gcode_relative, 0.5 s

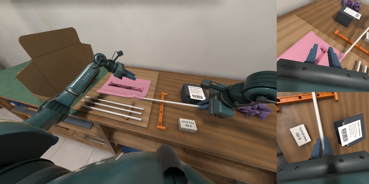R 437 -179 108, 41 20 -89, 91 -7 40, 9. L 581 180 115, 36 -74 -57, -90 -43 0, 30. Base. Head 15 42. Camera 110 22 431, 72 19 -67, 26 -97 0

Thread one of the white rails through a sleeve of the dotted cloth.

T1 G91 G1 X18.2 Y15.9 Z-12.1 A0.9 B-5.9 C4.5 S0.0
